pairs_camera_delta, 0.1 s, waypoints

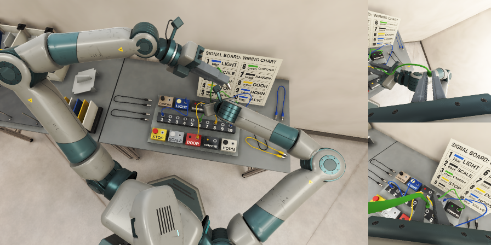R 122 -97 981, -16 -23 96, 96 -26 9, 18. L 119 -131 636, 85 31 42, 46 -5 -89, 13. Base. Camera 1157, 0 -35 -94

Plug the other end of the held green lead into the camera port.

R: position x=-10 y=+23 z=+18 rotation rx=-0.3 ry=+0.5 rz=+0.7 | L: position x=+0 y=+0 z=+0 rotation rx=-0.4 ry=-0.1 rz=-0.4 grip=-13 | base forward=+0 left=+0 turn_left=+0.0
